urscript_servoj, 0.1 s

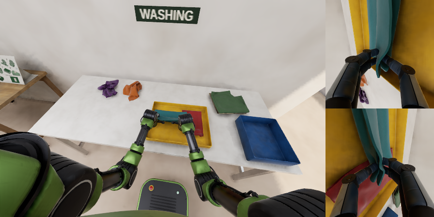R joints -19 9 92 -4 -93 20, 619 -81 67, 75 -3 -66, 66 -1 75, 4, tips 0 -12 144, 12 9 146, -12 8 146. L joints -10 7 94 -1 -92 4, 622 132 62, 75 -8 -66, -65 7 -75, 3, tips 0 11 146, 12 -10 148, -12 -9 147. Torso joints 642. Base. Head 8 52. Camera 108 11 861, 61 9 -79, 14 -99 0
servoj([-0.3345, 0.1574, 1.6054, -0.0614, -1.6175, 0.3555]) # right
rq_move(248) # right
set_thumb([0.000, -0.012, 0.144]) # right
set_index([0.012, 0.009, 0.146]) # right
set_middle([-0.012, 0.008, 0.146]) # right
servoj([-0.1782, 0.1188, 1.6383, -0.0110, -1.5990, 0.0646]) # left
rq_move(248) # left
set_thumb([0.000, 0.011, 0.146]) # left
set_index([0.012, -0.010, 0.148]) # left
set_middle([-0.012, -0.009, 0.147]) # left
set_torso([0.642])
set_base([0.000, 0.000, 0.0000])
set_head([0.1396, 0.9073])

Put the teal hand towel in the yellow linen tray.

servoj([-0.3346, 0.1467, 1.6131, -0.0511, -1.6222, 0.3573]) # right
rq_move(254) # right
set_thumb([0.000, -0.003, 0.140]) # right
set_index([0.012, 0.000, 0.142]) # right
set_middle([-0.012, -0.002, 0.142]) # right
servoj([-0.1813, 0.1086, 1.6418, -0.0166, -1.6042, 0.0666]) # left
rq_move(255) # left
set_thumb([0.000, -0.005, 0.139]) # left
set_index([0.012, 0.003, 0.142]) # left
set_middle([-0.012, 0.003, 0.142]) # left
